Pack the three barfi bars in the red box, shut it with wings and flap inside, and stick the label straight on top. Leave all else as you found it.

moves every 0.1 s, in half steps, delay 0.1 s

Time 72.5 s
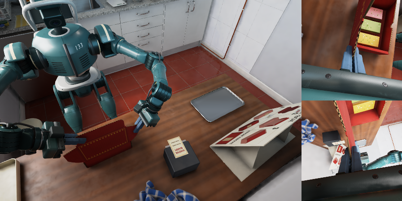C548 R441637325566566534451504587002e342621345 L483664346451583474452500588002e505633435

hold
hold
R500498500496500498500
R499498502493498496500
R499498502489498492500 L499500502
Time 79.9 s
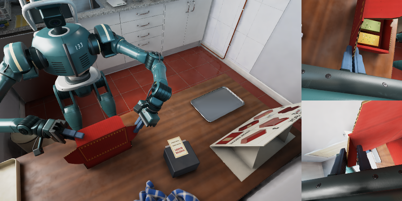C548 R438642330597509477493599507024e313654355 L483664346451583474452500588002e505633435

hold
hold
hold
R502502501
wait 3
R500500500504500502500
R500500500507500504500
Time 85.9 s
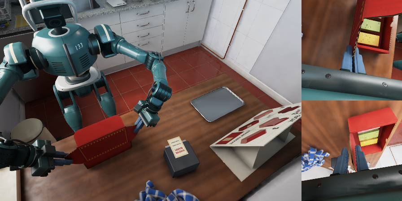C548 R425658315548583527449502586017e340632345 L483664346451583474452500588002e505633435

hold
R500500500500500500503
R500500500
R500500500500500500496
hold
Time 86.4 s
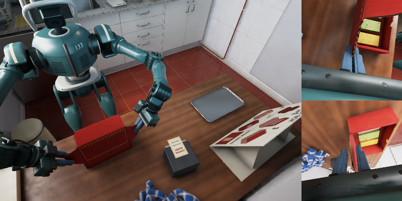C548 R426658315548583526449502586016e340633345 L483664346451583474452500588002e505633435

hold
R500500500500500500484
hold
hold
hold
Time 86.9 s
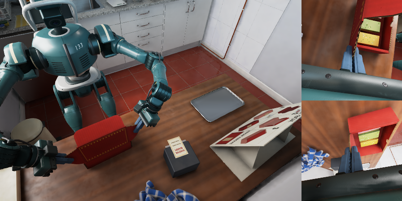C548 R426658315548583527449502586002e340633345 L483664346451583474452500588002e505633435

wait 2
R499500502500504500500 L499500502500498500500
R499500502500508500500 L499500502500494500500
R498498504500512500500 L496500503500488500500
R497498505500518500500 L495500504500482500500
R498500508500524500500 L494500506500476500500
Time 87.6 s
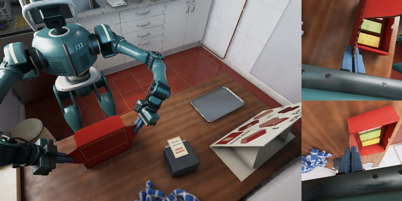C548 R425658316551583521459502591002e336633345 L482664347454583468443500582002e507634438

R497500510500526500500 L494500506500474500500
R499500511500528500500e467494503 L494500506502474501500e514494528
R500500509500528500500 L494500506502472501500
R500500509500528500500 L492500507500472500500
R498500508500528500500 L493500505500472500500
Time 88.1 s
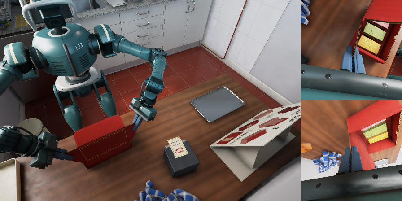C548 R425658318555583507484503599002e327633346 L481664349464583458424500565002e511633446

R498500508500528500500 L492500507500472500500
R500500509502528501500 L492500507502472501500
R501500507502528501500 L493500505502472501500
R501500507500528500500 L494500503500472500500
R501500507500528500500 L493500501500472500500
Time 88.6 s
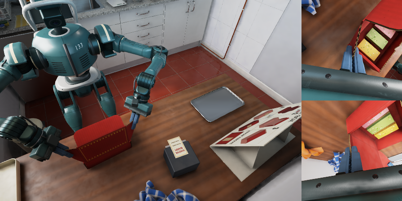C548 R425658320555583494507502600002e323632347 L479664350475583450411500546002e513633450

R501500507500528500500 L493500501500472500500
R501500507502528501500 L493498501502472501500
R501500507502528501500 L492498502502472501500
R502500508500528500500 L492500502500472500500
R502500508500528500500 L492500502500472500500
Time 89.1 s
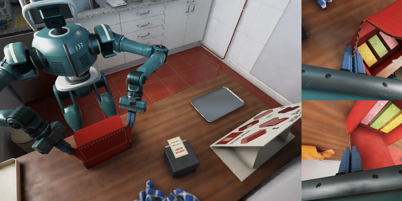C548 R425658322552583480533502595002e322631347 L478664350488583446402500521002e513631450

R503500506500528500500 L493498501500474500500
R503502506500528500500 L493498501500474500500
R503500506500528500500 L493498501500472500500
R503500506501528503500 L493500501500470500500
R503500506501528503500 L493500501502472501500
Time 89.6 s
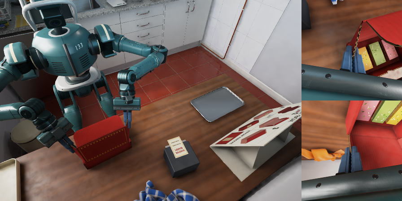C548 R426658324545583468556502583002e326630346 L476664351502583444400500496002e512630446

R504502505500528500500 L493500501500472500500
R504502505500528500500 L493498501500472500500
R504502505500528500500 L492498498500472500500
R504502505500528500500 L492498498500472500500
R506502506499528502500 L494500499500472500500
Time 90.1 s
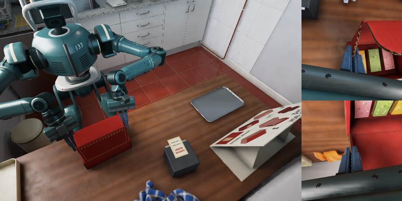C548 R427658326536583457575502567002e333629345 L474663350516583447404500471002e509629440

R506502506501530503500 L494500499500472500500
R506502506502528501500e535488498 L493500496500472500500
R503502504500526500500 L493498496500474500500e485488474
R504502502500522500500 L494498499500478500500
R503502499501516503500 L497498501502484501500
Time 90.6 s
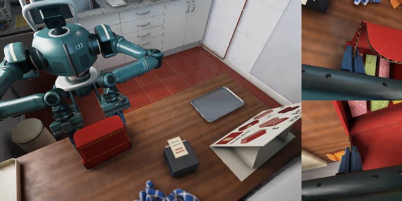C548 R429658327524583450589502546002e341627345 L472664350529583452415500448002e505628433

R501502498501510503500 L499500502502490501500
L500498500500494500500
R498502499
hold
hold
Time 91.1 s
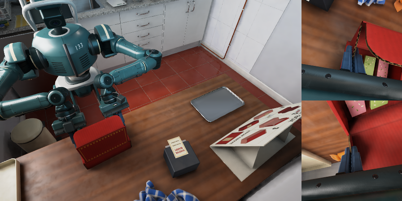C548 R429658327523583450590502543002e343626345 L472664350530583453416500445002e504627432

R498502499498502499500 L501500503498500499500
R497504501496502498500 L501500503496500498500
R496504503493502496500 L500502504493498496500
R495506504491500495500 L499504506489498494500
R493508505488500493500 L498506508488498493500
R493508505486502492500 L498506508487500491500
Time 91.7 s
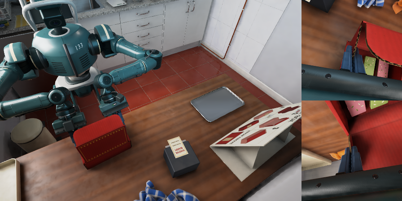C548 R429659328525579445590501543002e341628345 L471664351533579448416499445002e505629433

R493508505486502492500 L498506508487500491500
R493508505486502492500 L497506510486498492500
R492508507486502492500 L497506510486498492500
R492508507486502492500 L497506510487500491500
R493510505486502492500 L497508510487500491500
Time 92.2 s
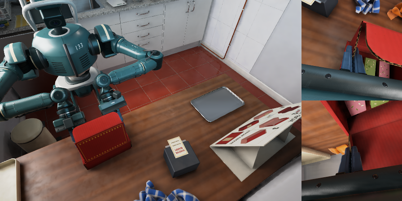C548 R427661330531569435590500543002e338630345 L470665352538569438416498446002e506631435

R494510503486502492500 L499508511486498492500
R494510503486502492500 L499508511486498492500
R493510505486502492500 L498508508486498492500
R492510502486502492500 L498506508486498492500
R495508502488502493500 L499506506489498492500
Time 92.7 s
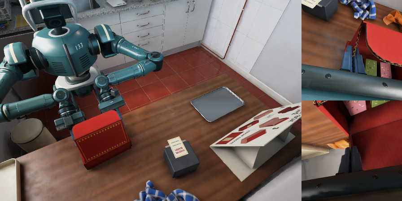C548 R426663332536558427590499543003e337634345 L469667354543557430416497446002e506635436

R496506500491502495500 L500504504491500495500
R496506500 L500504504495500497500
R496504498498502499500 L501502503
hold
hold
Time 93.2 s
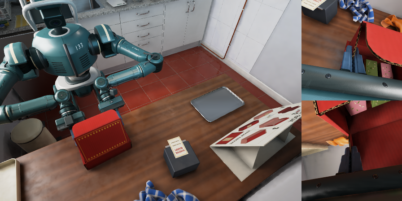C548 R426664333538553424590498543003e337635345 L469668354545552427416497446002e506636437

R496502498498502499500 L501500503498498499500
R496504500496502498500 L501502503496498498500
R497506501495502497500 L498504504495498497500
R496508503493502496500e503500499 L498504504493500496500e498498499
R497508505489502494500e511472497 L495506504489500494500e498472492
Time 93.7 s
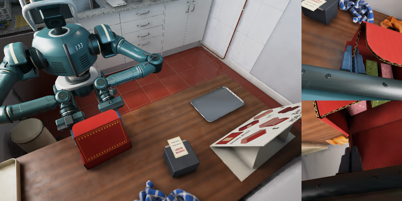C548 R425665334539549422590498543003e337636345 L469669355546548425416497446002e506636436

R497508505489502494500e518442496 L495506504489500494500e495444484
R499510506489500494500e530422498 L494506503489500494500e486424475
R497510505489500494500e541410504 L495508504489500494500e477412467
R497512505489500494500e552410512 L495508504489500494500e465412463
R496510503489500494500e559416518 L497508505489500494500e458418464
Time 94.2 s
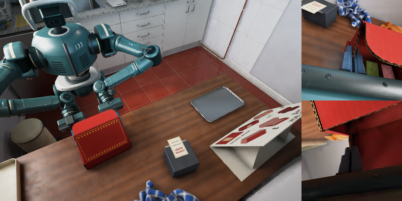C548 R425667335541537417590497543002e345616346 L468670355549537421416496446002e501617429

R496510503489500494500e565428523 L497508505489500494500e450430462
R496510503489502494500e567440527 L500506504490500493500e446440462
R496510503489502494500e568456530 L500508504490500493500e445454464
R495510502489502494500e564468529 L500508504489498494500e445466464
R496510500489502494500e555482525 L500506504489498494500e451478469
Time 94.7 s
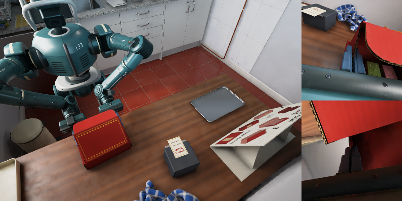C548 R424669336543526414590497544002e362601353 L468672356550526417415496447002e487603419

R497508501491502495500e542492520 L500504504491498495500e463488476
R498506499495502497500 L501502503493498496500
R498504499497502496500e515502506 L502502501e487500491
hold
hold
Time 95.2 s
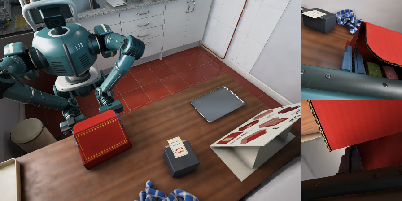C548 R424670336544520413589496544002e369600356 L468673357551520416415496447002e481601415

R498500499500502500500
hold
R498500499500502500518
hold
hold
L500500500498500499500
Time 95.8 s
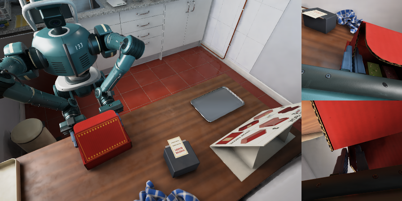C548 R423670336544520412590496544020e369600356 L468673357551520417415496447002e481601416

hold
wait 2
R500500504
R497498510502500501500
R495496518504500502500
R492494523504498502500
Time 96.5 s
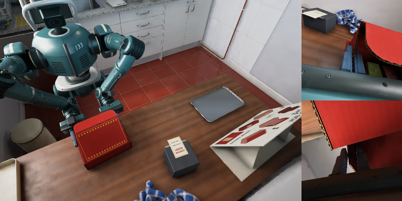C548 R423670339543522413590496544020e369599356 L468673357551520417415496447002e481601416

R488494527504498505500
R484494530506498506500
R483494527506498506500e495484504
R483496523506498506500
R481498519512498507500e470492493
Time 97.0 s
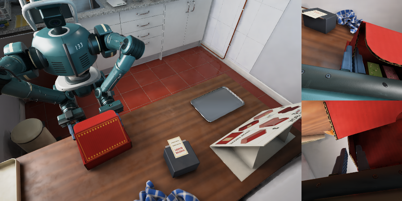C548 R419668345544528415589498545020e367596357 L468673357551520417415496447002e481601416

R476500515517498507500e444498482
R470500509520498509500e427500479
R468500505521498511500e420498480
R470498502521498511500
R474498498521498511503e424492494
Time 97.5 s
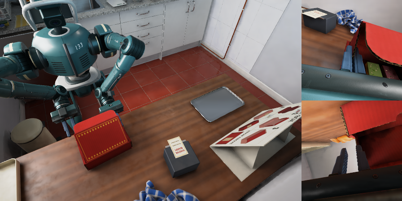C548 R411668347542547422589498546020e349594352 L468673357552520417415496447002e481601416

R484494496517488516500e415496498
R488490493513478518505e408498503
R490480497508472518500e404492510
R490472497508470518504e407492516
R490466497510470519500e414490522
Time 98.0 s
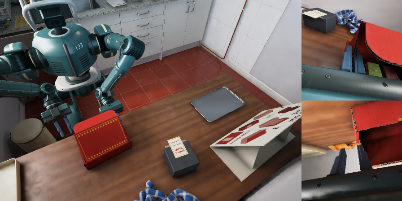C548 R408664346546562437578505562030e325593354 L468673357552520417415496447002e481601416

R492462498510472519503e422490527
R493462501509472521500e435492529
R494458499508470520503e445494527
R495456497508470518500e453498520
R492460498510470519503e465502515
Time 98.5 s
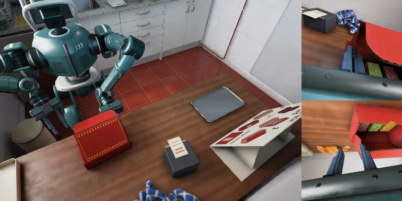C548 R406652345549576458555511583039e308591361 L468673357552520417415496447002e481601416

R493466501509470521500
R495470502508470520504
R496474503508470520500
R496482503510470519500
R498490504510470519500
